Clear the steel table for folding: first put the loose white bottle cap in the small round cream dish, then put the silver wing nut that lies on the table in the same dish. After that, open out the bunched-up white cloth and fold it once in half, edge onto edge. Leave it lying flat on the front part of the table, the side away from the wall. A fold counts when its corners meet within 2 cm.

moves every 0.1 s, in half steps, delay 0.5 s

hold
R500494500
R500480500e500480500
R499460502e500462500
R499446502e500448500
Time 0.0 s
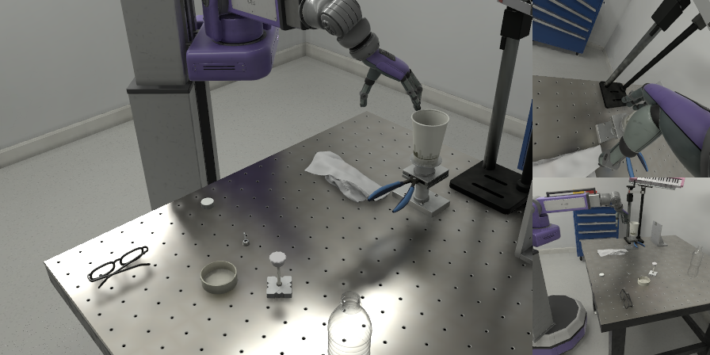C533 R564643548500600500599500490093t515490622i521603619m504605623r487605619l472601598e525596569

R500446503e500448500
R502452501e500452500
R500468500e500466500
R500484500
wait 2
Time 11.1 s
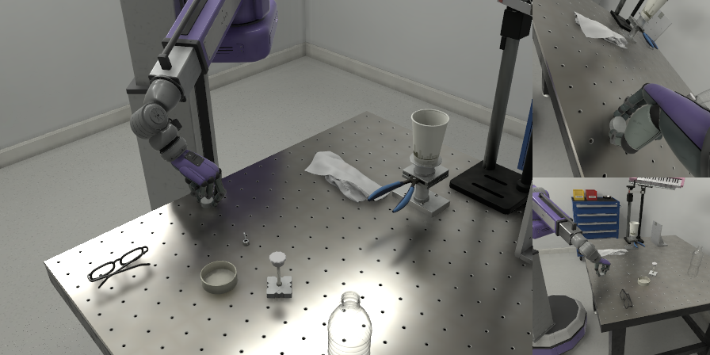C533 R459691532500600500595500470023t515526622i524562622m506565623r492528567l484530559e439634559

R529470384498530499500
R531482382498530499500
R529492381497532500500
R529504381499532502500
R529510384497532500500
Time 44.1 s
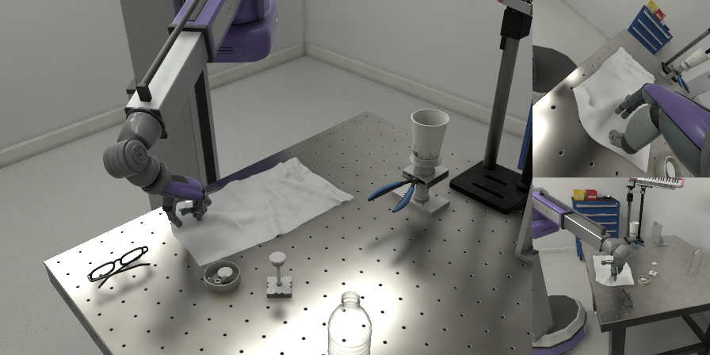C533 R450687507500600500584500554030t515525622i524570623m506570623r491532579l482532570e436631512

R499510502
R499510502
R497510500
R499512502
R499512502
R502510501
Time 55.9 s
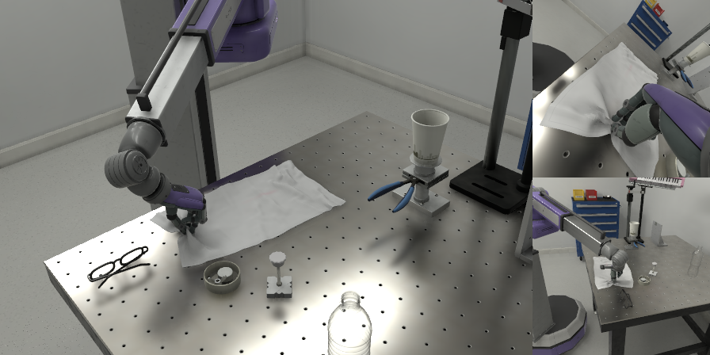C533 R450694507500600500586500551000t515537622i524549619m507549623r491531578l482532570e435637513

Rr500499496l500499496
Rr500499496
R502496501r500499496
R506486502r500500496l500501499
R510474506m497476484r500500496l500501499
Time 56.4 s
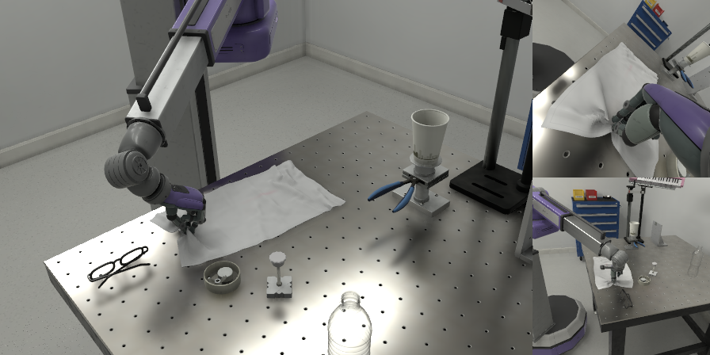C533 R450694507500600500586500551000t515539621i524548619m506549623r492529572l484531562e435637513

R521464512499500504500l500501499
R529458519498498506500r500500497
R532460521496498507500
R529466519496498505500
R518480513r500501498
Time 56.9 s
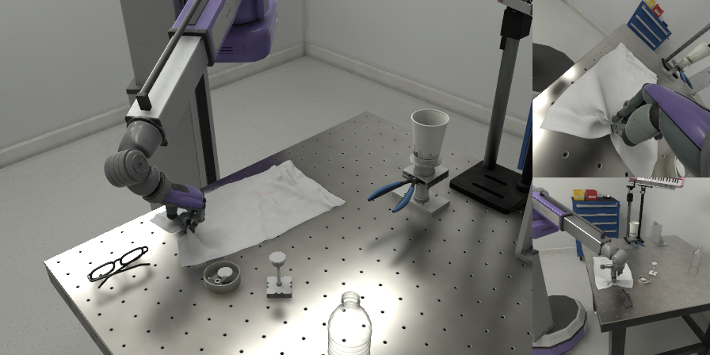C533 R450693507500600500586500551000t515539622i524548619m506549623r492528567l483530558e435636513

R509490505499500502500
hold
hold
hold
R514480512499500502500
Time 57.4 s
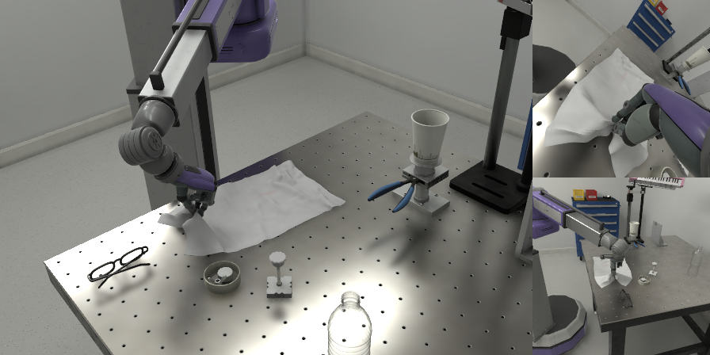C533 R456685510496600498585504552000t515539622i524548619m506549623r492528565l483531557e442628518

R532462521498500506500
R547444531496500507500
R554440535495498509500
R562444541494498508500
R569456545494498508500
R575470550495498509500
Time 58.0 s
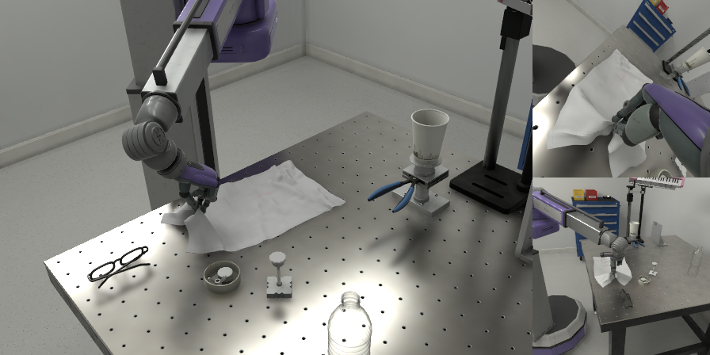C533 R458682512495600497585506552000t515539622i524548619m506549623r492529564l483531557e443626519

R578480550495498509500
R580490551496498507500
R580498551495500506500
R580504551495500506500
R580510551496500505500
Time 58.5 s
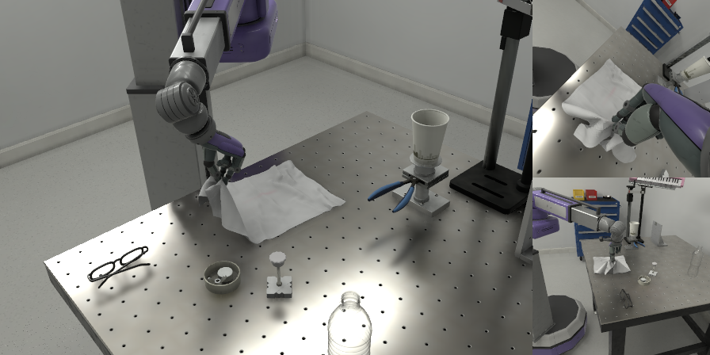C533 R472670520488599492584514552000t515539622i524548619m506549623r492529564l483531557e458613530

R577518549496500505500
R575526547497500503500
R569538545497500503500
R562548539499500502500
R547552531
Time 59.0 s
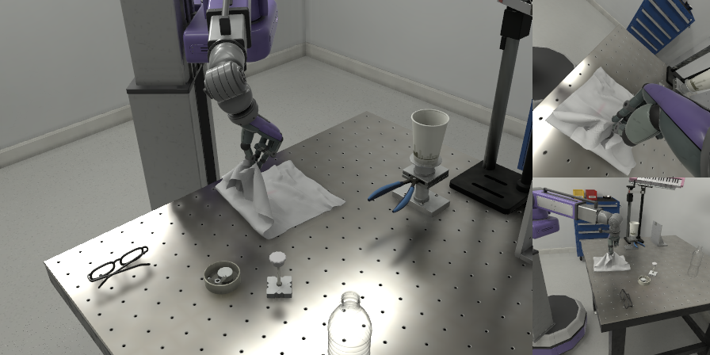C533 R490669532481597488582522552000t515539622i524548619m506549623r492529564l483531557e477610544

R535544521
R518526513
hold
hold
hold
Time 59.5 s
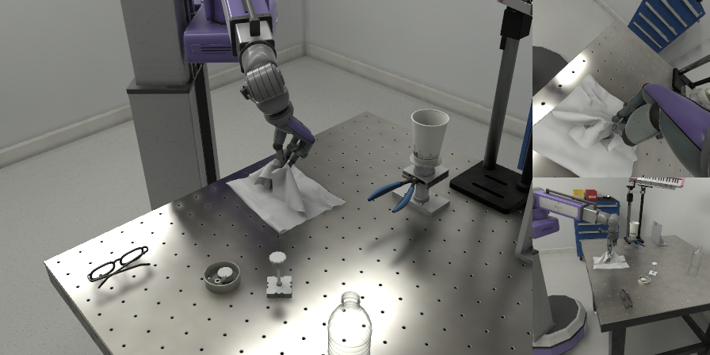C533 R507677542478597487581526552000t515539622i524548619m506549623r492529564l483531557e492615555

hold
hold
hold
hold
hold
hold
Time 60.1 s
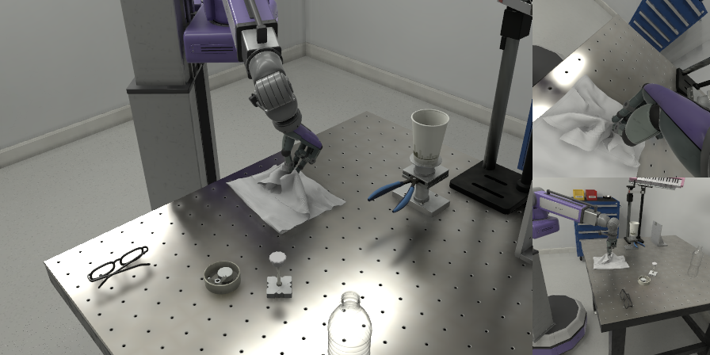C533 R510682544478597487582526552000t515539622i524548619m506549623r492529564l483531557e496620557

R486484491
R472468484
R460452477
R457448474501500498500
R450452469
R444460464503500497500
R438470461503500497500
R435476459502500494500
R435484459502500494500
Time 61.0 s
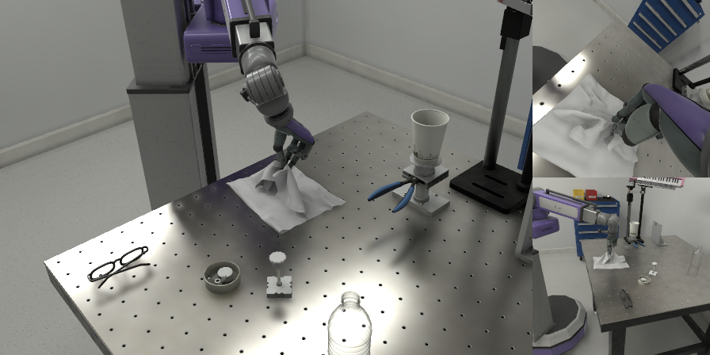C533 R506677541478597487582525552000t515539622i524548619m506549623r492529564l483531557e492616555

R435488459504500495500
R435492459504500495500
R437496460504500495500
R445500467504500495500
R458500475503500497500
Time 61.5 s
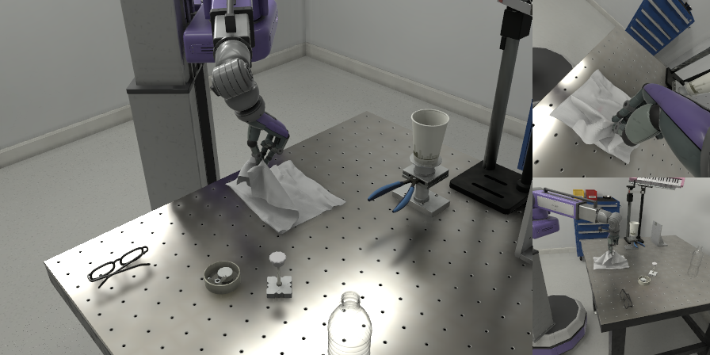C533 R491668532483598488583521552000t515539622i524548619m506549623r492529564l483531557e480610546

R476500485
hold
hold
hold
hold
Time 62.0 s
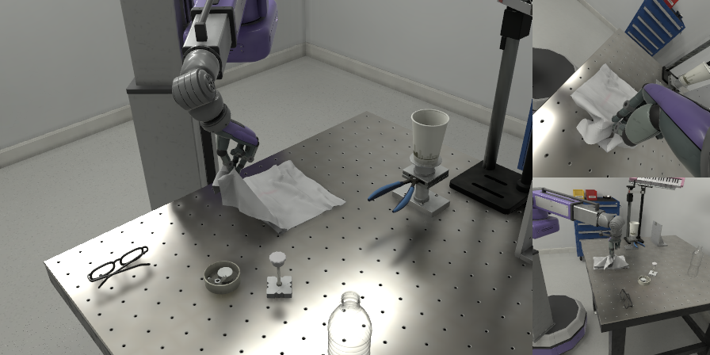C533 R477667523487599492584515553000t515539622i524548619m506549623r492529564l483531557e465610535

hold
R503498503
hold
hold
hold
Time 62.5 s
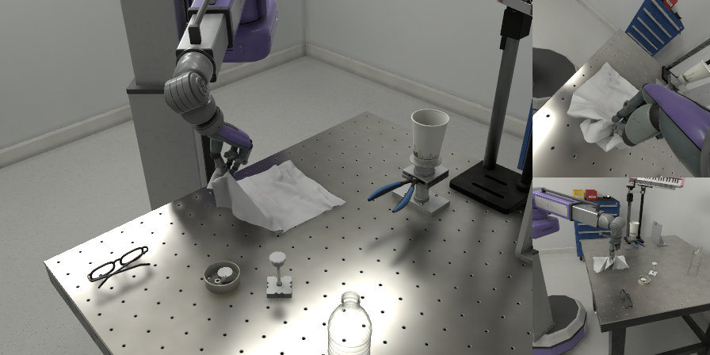C533 R474667521488599492584515553000t515539622i524548619m506549623r492529564l483531557e461610532

hold
hold
hold
hold
hold
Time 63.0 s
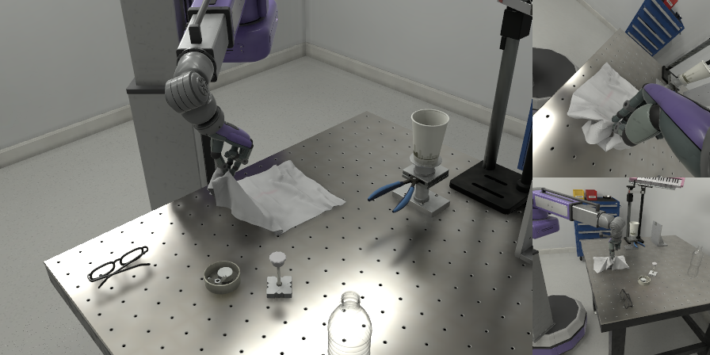C533 R474667522488599492584515553000t515539622i524548619m506549623r492529564l483531557e462610533

hold
hold
hold
hold
hold
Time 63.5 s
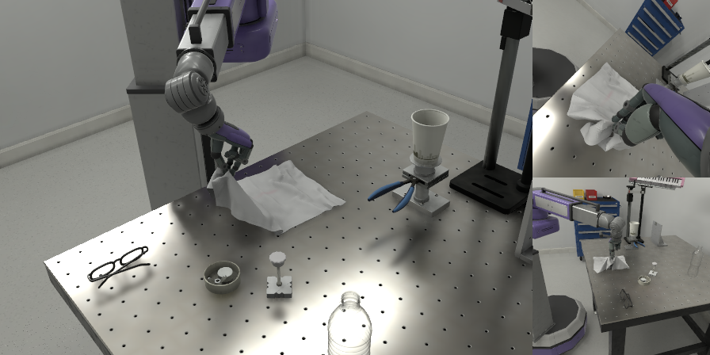C533 R474667522488599492584515553000t515539622i524548619m506549623r492529564l483531557e462610533

hold
hold
hold
hold
hold
hold
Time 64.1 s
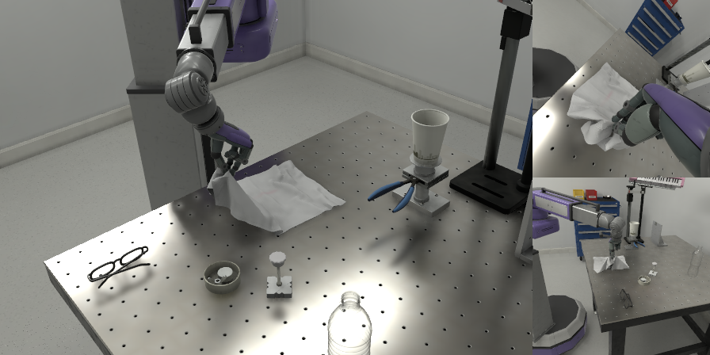C533 R474667522488599492584515553000t515539622i524548619m506549623r492529564l483531557e462610533

hold
hold
hold
hold
hold
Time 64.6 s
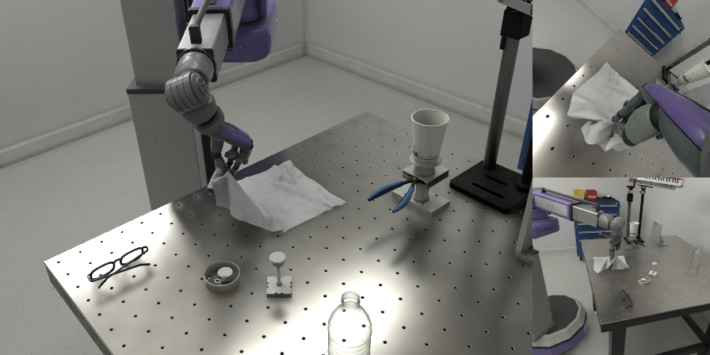C533 R474667522488599492584515553000t515539622i524548619m506549623r492529564l483531557e462610533

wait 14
R490500494501500498500
R477502486503500497500
R467502480504500495500
R465502479
R469502481503500497500
R476502485
R486500491
hold
hold
hold
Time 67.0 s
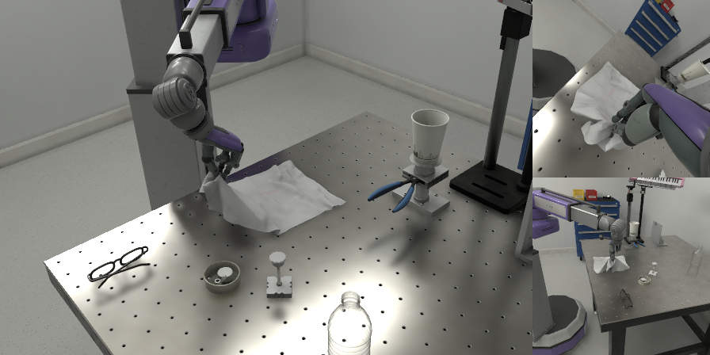C533 R470667519490599494584512553000t515539622i524548619m506549623r492529564l483531557e456611528

hold
hold
hold
hold
hold
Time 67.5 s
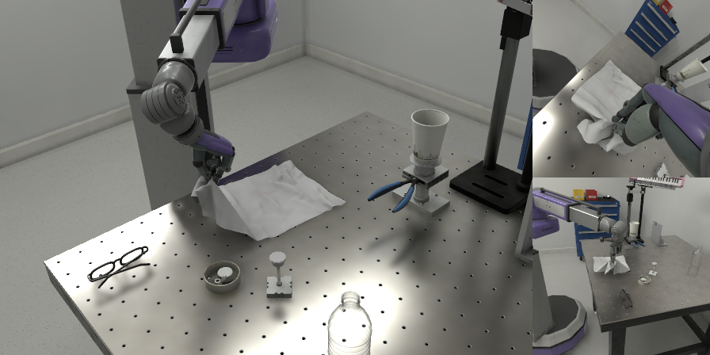C533 R465668516491599495584510553000t515539622i524548619m506549623r492529564l483531557e453612526

hold
hold
hold
hold
hold
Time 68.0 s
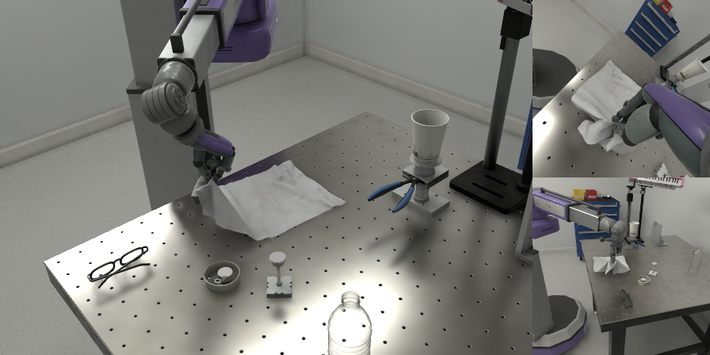C533 R465668516491599495584511553000t515539622i524548619m506549623r492529564l483531557e453612526

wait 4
R521500515499498502500
R544500529497498503500
R565500541495500506500
R572500545494500508500
R574502549494500508500
R575504550495500506500
R577506549495500506500
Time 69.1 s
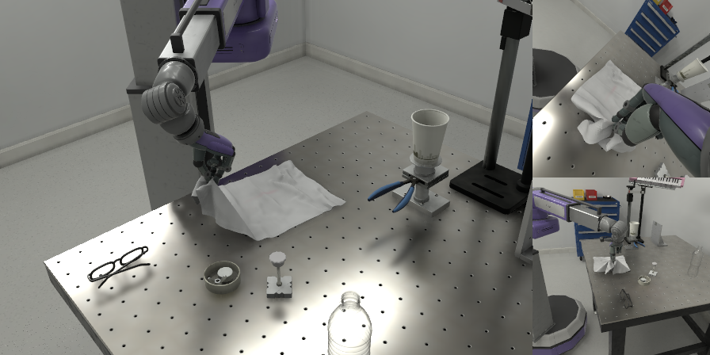C533 R465668516491599495584511553000t515539622i524548619m506549623r492529564l483531557e454612526

R577508549496500507500
R572520545496500507500
R566534542496500505500
R560548540496500505500
R556552536
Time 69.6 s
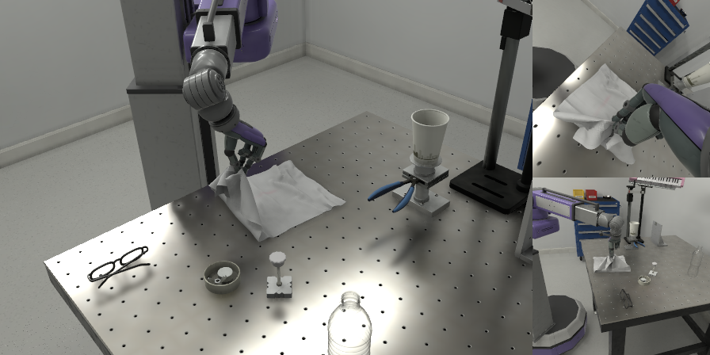C533 R482669527485598490583518553000t515539622i524548619m506549623r492529564l483531557e470611539

R545548530
R536538522
R520522514498500499500
hold
hold
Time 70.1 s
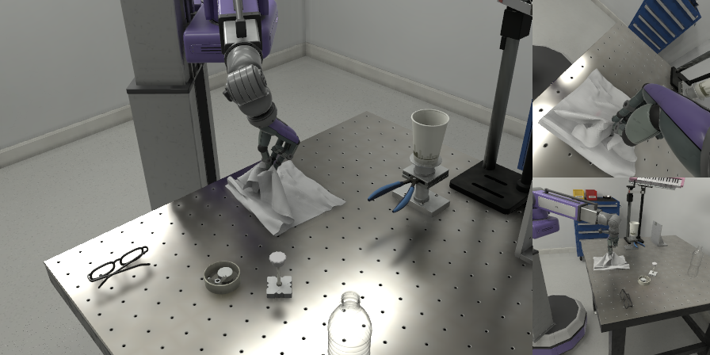C533 R499675537479597487582525552000t515539622i524548619m506549623r492529564l483531557e486615550

hold
hold
hold
hold
R498500499
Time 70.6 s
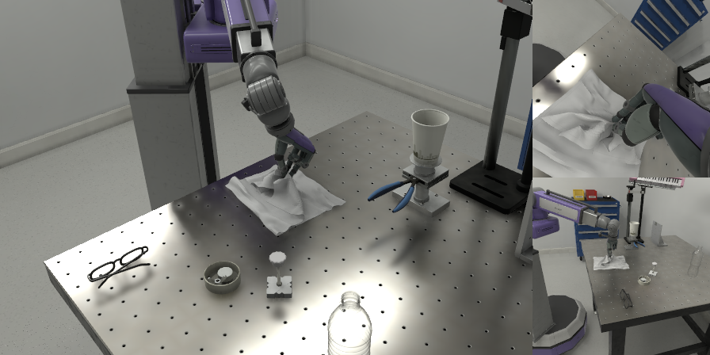C533 R506683541478597486581526552000t515539622i524548619m506549623r492529564l483531557e492621555

hold
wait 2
R509506508
R518516513
R526522516
R526522516
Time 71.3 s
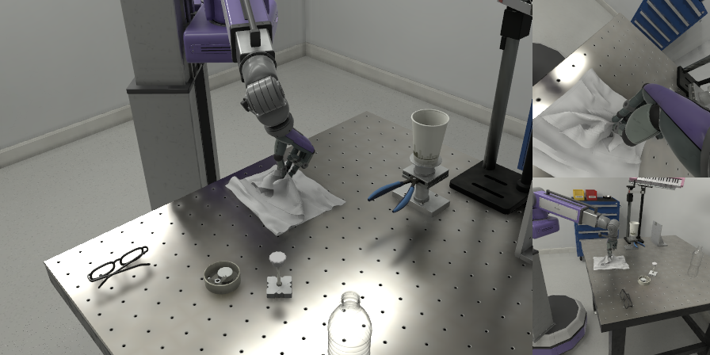C533 R506683541479597486581525552000t515539622i524548619m506549623r492529564l483531557e492621554

R524520515
R521518515
R514512509
R506504505499500502500
hold
R499498502500500500500
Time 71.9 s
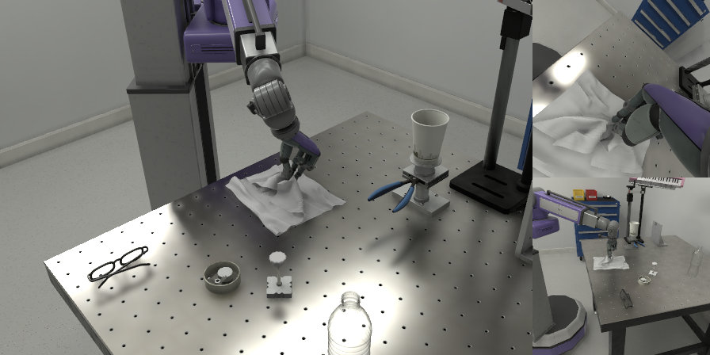C533 R510687543479597486581526552000t515539622i524548619m506549623r492529564l483531557e495624556

hold
Rt507540473i493483490m497480486r499500500l500500502
R502500501t504523488i498495498m499494494r500500504l500500506
Rt501498499i501511503m500512500r499501510l500501511
Rt500488501i500515503m500516501r500501508l500500510
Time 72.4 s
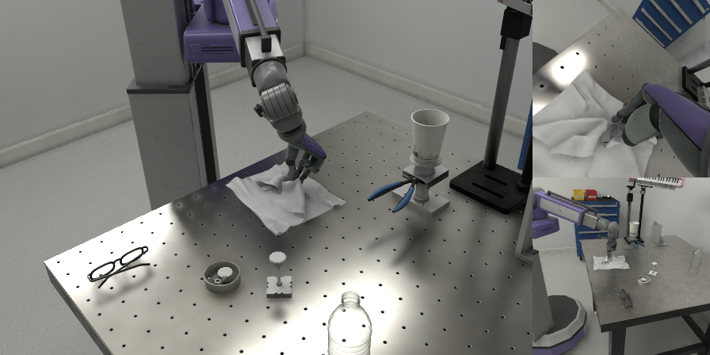C533 R512689545478596486581526552000t515539622i524548619m506549623r492529564l483531557e498626558

Rt500485501i500518503m501518500l500501508
Rt500488501i499512501m501510500r500501503l500501505
Rt500496500i499505500r499501503l500501502
Rm500499500l500501502
Rt500501500i500499500l500501502
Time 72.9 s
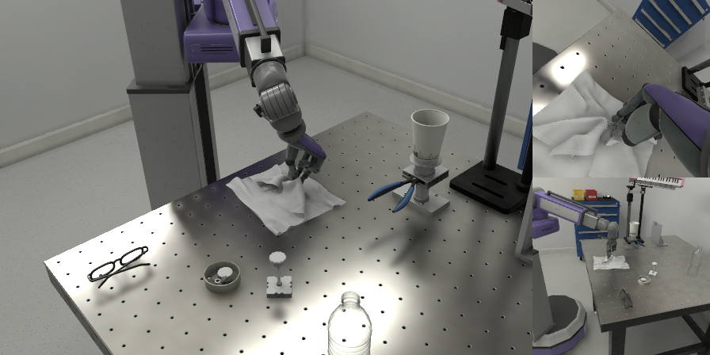C533 R512689545478597486581526552000t515540621i524551620m506552622r492529569l483531562e498626558

hold
hold
hold
R500474500
R498446499501500498500t500501500m500499500
R495422496505502494500t500504500i500497500m500497500
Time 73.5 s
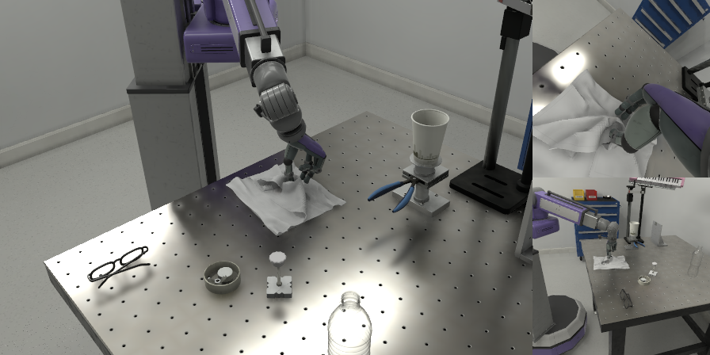C533 R512689545478597486581526552024t515528622i524567623m506567623r491531578l482532570e498626558

R490416494509502489500m500495500
R489424491510500485500t500504500i500497500m500495500
R489440491509500486500t500503500i500497500
R494466495t500503499i500499500
R497484497503500497500t502516494i499492498m499492497r500499497l501500498
Rt500501500i500499500m500500501r501500500l501500501
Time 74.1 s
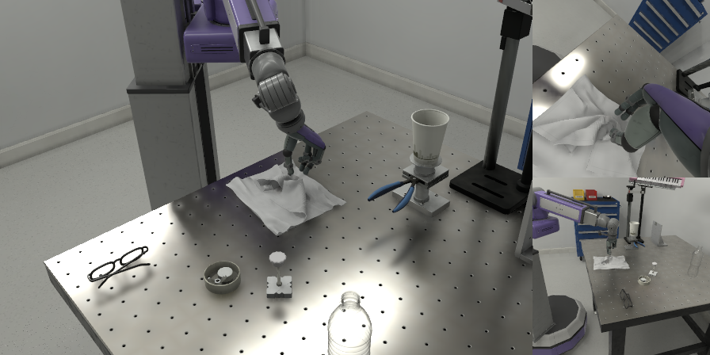C533 R512681545480597487582524552022t515529622i524567623m506566623r491531578l481532570e497620558

Rt500505499i500497500m500497499r500500499l501500500
Rt501512495i499493498m500493497r500499496l501500497
R494504498503500497500t499496502i500501500m500502500r499500500l500500501
R484512494506500490500i501502500r500500501
R471524488512502479500t499491504i501503501m500504502
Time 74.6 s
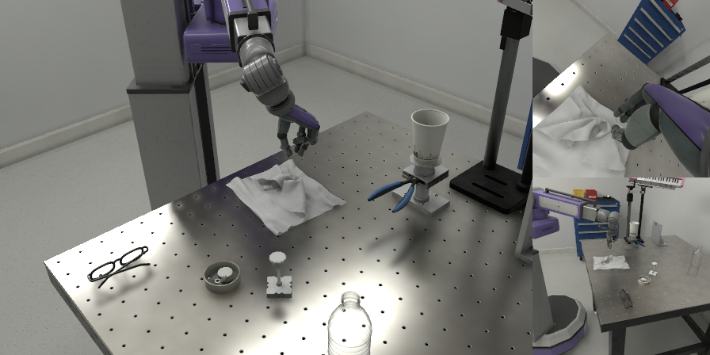C533 R510669543488599492584514553009t516537620i523561622m506559622r491531578l482532570e492612554

R458534485519502471500t500503499i500501500m500498500r500500499l501501500
R449538480521502468500t500501501i500504501m500500501r500501500l501501501
R446542478523502467500i500501500m500499500
R446542478521502465500t500502501i500499500m500496501l500500501
R447542479521502465500t500505500i500497499r500499500
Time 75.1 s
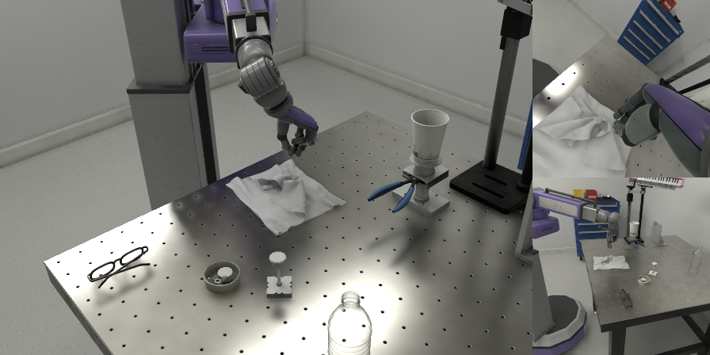C533 R509670543491599494584511553004t515539620i523559622m506558622r491531577l482532570e490613552

R456544484519500471500m500495500
R474546491514500480500t500504500i500499500m500496500
R493548499509500489500t500502500i500501501r500500499
R512548505
R527538512i500498499
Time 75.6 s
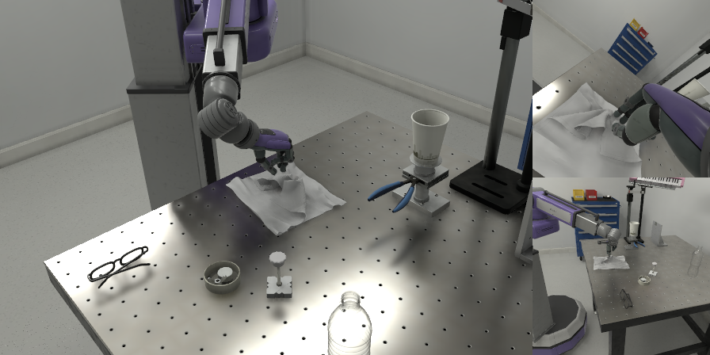C533 R499679539517598510584480551006t515538622i524561622m506557623r491532579l482532571e470629541

R541518516i500496499
R549504523t500503499i500498499m500497499
R552498522t500505499i500502500m500495499
R553498524i500502501
R553498524i500503501
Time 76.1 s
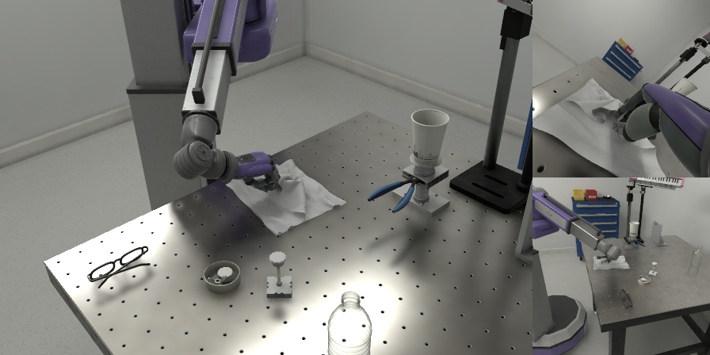C533 R493689537532593520579462548000t515543622i524560622m506552624r491531578l481532570e460645534

R552498525
R548498527i500499500
R548500530i500496499
R547500531i500495499
R548500530
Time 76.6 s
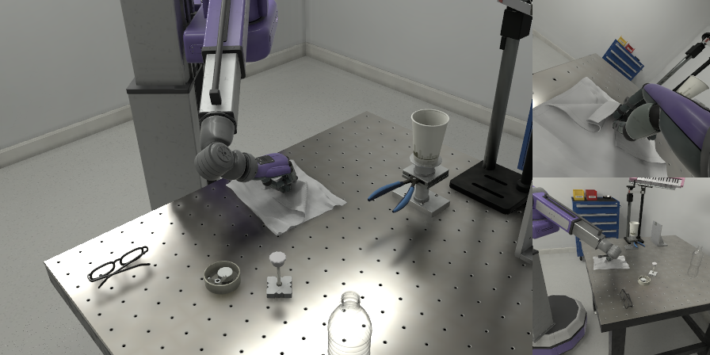C533 R504693542532593520579463548000t515543623i524559622m507551624r491531578l481532570e470647538

R547498531i500497499
R545494530t500501499i500496499
R541484526
R526460516497500500500i500497499
R506430502497500503500i500496499
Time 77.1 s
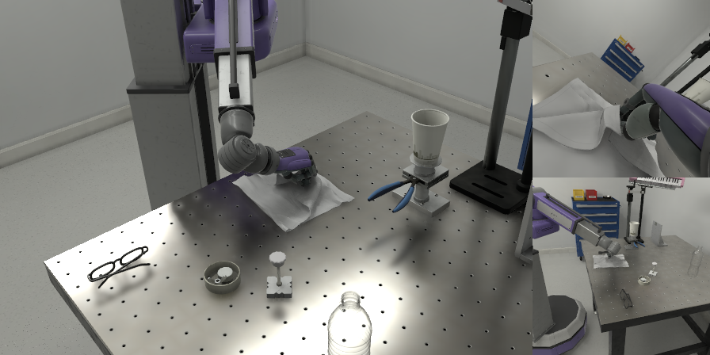C533 R516693548532593520579463548000t515543623i524557622m507551624r491531578l481532570e480646545

R477418486494502510500t501515493i498494498m499491495r500500498l501500499
R449430468486504523500t504532481i496487494m497482489r500499496l501499497
R429446457480504530500t508544468i494480490m495475483r500499496l502499496
R423456451480504533500t507543467i493480489r500499496l502499496
R432462456483502530500t507540469r500499496l502500496
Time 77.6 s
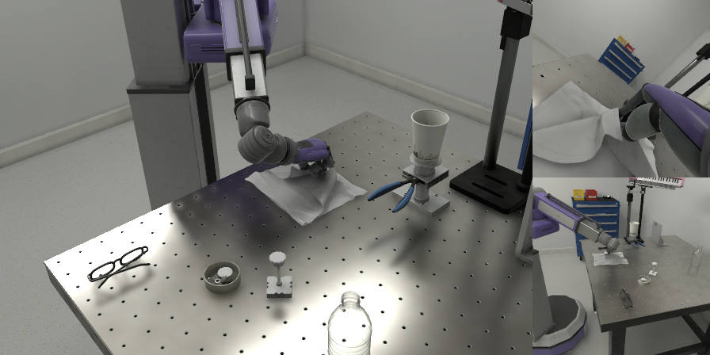C533 R526691554532593520579463548000t516542623i524553621m507550624r491531578l481532570e488643550

R447472466487502525500t499497501i500501500m500505500r500499496l501500498
R467482480492502516500m500505501r500500499l500501502
R485490490t499497501r500501502l499501504
R495496496497500503500t501514493i497492497m499495497r500500498l500501500
Rt501517491i497491497m499493496r500499496l502500496
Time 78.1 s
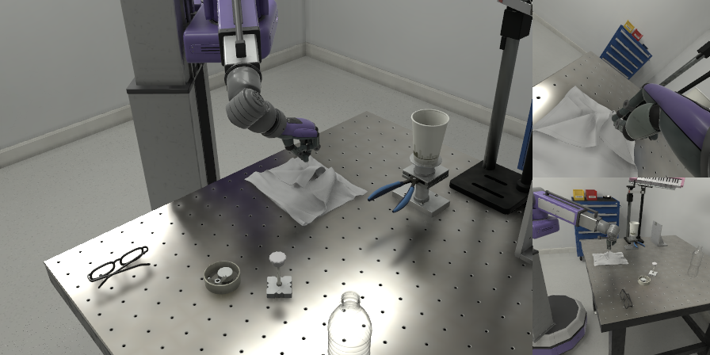C533 R514675546515598508585483549000t516547621i524550620m506546622r492530575l483531566e483624550

Rt500510495i498494498m499496498l502500496
Rt499500499i499498499m500502500r500499496l501500496
Rt499498500i500499499m500503501r500499496l500500497
Rt499500499m500502501r500500497l500500501
R502502501r500500499
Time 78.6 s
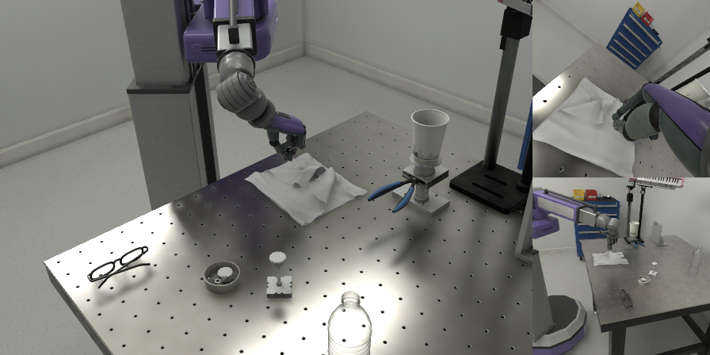C533 R506671541503600502587496549000t516546621i525553620m506549622r492531574l482532566e481617548

R503510500504494495500r500501501
R504520495508486491500l500500503
R505534491512476486500t499497500i499512503m500503501r499502508l499501509
R507542488514472483500t499498500i499511503m500502501r499501504l500501506
R509548486515468482500t499498500i499509502r500500501l501500502
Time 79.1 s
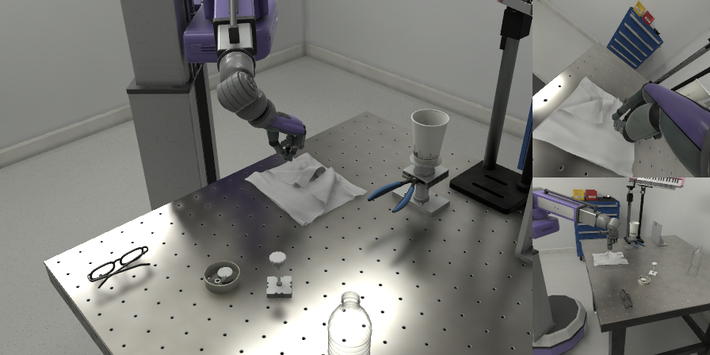C533 R506671541503600502587496549000t516546621i525553620m505549622r492529568l483531560e481617548

R510548485515468482500m500501500r500499496l501500498
R509548492513474485500t500506497i499496499m500497498
R508548499509482489500t502522487i498486496m499488493r500499496l501500498
R507550511505488494500t505534475i497478492m498481487r500499496l501500497
R506548518503494497500t503526482i498485494m497485490r500499496l501500496
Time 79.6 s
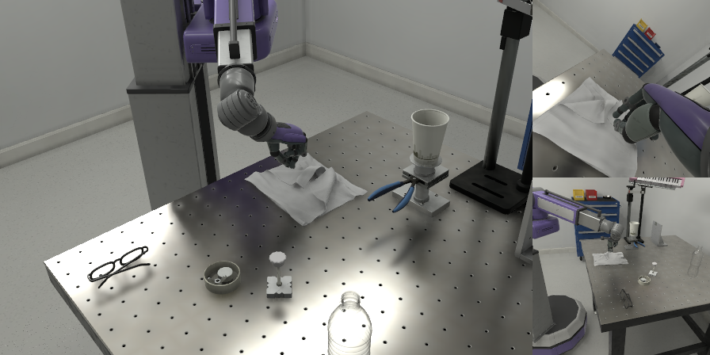C533 R507676540510599509579486559000t516545620i525562623m505550622r491531575l482532567e481625541

R509532533501496498500t500517489i497492497m496490494r500499496l501500496
R511512546501498498500t500505497i497498500m499503502r500499496l501500496
R512500554501496498500t500507496i497496499m499502501r500500496l501500496
R512498557t503521484i497485494m498493495r500500496
R513498556t505526479i496481492m498489492r500500496
